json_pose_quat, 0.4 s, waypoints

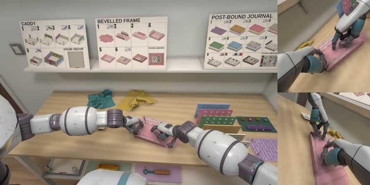R 594 -282 805, 7 8 -99, 76 64 10, 0, tips 44 95 117, 40 137 149, 7 50 80. L 601 -99 828, -7 2 -100, -91 40 7, 0, tips 45 -96 117, 42 -139 148, 8 -50 80. Base. Camera 35 -251 1653, 75 13 -65, 13 -99 -5
{"right": {"position": [0.594, -0.282, 0.805], "rotation": [0.013, 0.422, 0.905, 0.050], "gripper": 0.000, "thumb": [0.044, 0.095, 0.117], "index": [0.040, 0.137, 0.149], "middle": [0.007, 0.050, 0.080]}, "left": {"position": [0.601, -0.099, 0.828], "rotation": [0.023, 0.546, -0.837, -0.028], "gripper": 0.000, "thumb": [0.045, -0.096, 0.117], "index": [0.042, -0.139, 0.148], "middle": [0.008, -0.050, 0.080]}, "base": [0.000, 0.000, 0.000]}

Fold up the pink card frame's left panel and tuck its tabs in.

{"right": {"position": [0.596, -0.285, 0.838], "rotation": [-0.001, 0.442, 0.897, 0.012], "thumb": [0.043, 0.096, 0.117], "index": [0.039, 0.131, 0.152]}, "left": {"position": [0.597, -0.121, 0.850], "rotation": [0.028, 0.541, -0.840, -0.042], "thumb": [0.045, -0.096, 0.118], "index": [0.037, -0.133, 0.151]}, "base": [0.000, 0.000, 0.001]}
